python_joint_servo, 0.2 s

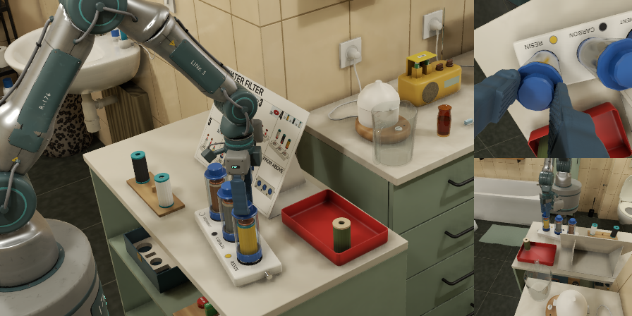R joints -17 32 111 0 37 35, 512 149 965, -1 0 -100, 31 95 0, 37. Torso joints 245. Base. Camera 394 -1164 1838, 7 86 -50, 99 -14 -10
arm.servo_j([-0.295, 0.564, 1.943, 0.008, 0.644, 0.603])
arm.gripper.move(0.037)
torso.move(0.245)
base.move(0.000, 0.000, 0.000)

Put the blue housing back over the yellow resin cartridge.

arm.servo_j([-0.276, 0.575, 1.929, 0.005, 0.639, 1.128])
arm.gripper.move(0.027)
